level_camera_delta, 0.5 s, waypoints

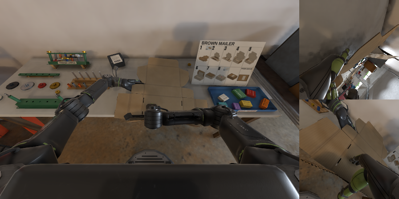R 1 548 257, 0 100 -3, 3 3 100, 96, tips 15 -12 123, 21 106 124, 4 106 125, -13 107 122, -28 103 103. L -47 478 476, 91 -38 -17, -41 -89 -21, 0, tips 56 -104 74, 21 -102 125, 4 -107 125, -13 -107 121, -32 -102 104. Base. Head 0 55. Camera 1297, 0 82 57, 100 0 0

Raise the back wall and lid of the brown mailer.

R501495505491500500500t500500500i500499500m499500500r500500500l500502499 L500500500500498500501t500500500i498493497m500500501r500499500l499500499 B500500500 E500500
